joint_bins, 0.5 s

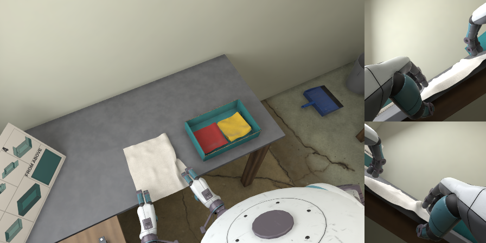R joints 25 41 -64 117 -72 -63 100, 517 -78 744, 77 4 -64, 64 3 77, 45, tips 22 24 153, 30 89 155, 6 90 154. L joints 42 54 -81 116 -71 -60 114, 535 126 744, 74 -18 -65, -63 15 -76, 45, tips 22 -24 153, 29 -89 155, 6 -90 154. Torso joints 483. Base. Camera 112 144 2007, 46 -24 -85, -51 -86 -4

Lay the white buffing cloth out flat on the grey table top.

126 129 128 132 128 127 126 57 128 135 128 128 122 128 128 122 128 127 130 128 131 128 127 126 56 128 121 128 128 134 128 128 134 128 128 128 128 128
